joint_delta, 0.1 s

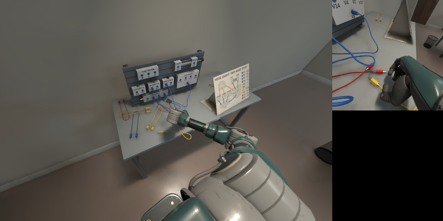R joints 11 50 -29 101 5 -91 135, 498 -408 808, 44 -6 -90, -14 -99 0, 13, tips 17 27 107, 17 67 108, 6 43 74, -10 40 66, -22 39 59. Torso joints 730. Base. Head -33 48. Camera 118 -48 1450, 56 -36 -74, -55 -84 0

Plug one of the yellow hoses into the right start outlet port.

R527463495456484476513501t500500500i500500500m500500499r500500499l501500500 B500500500
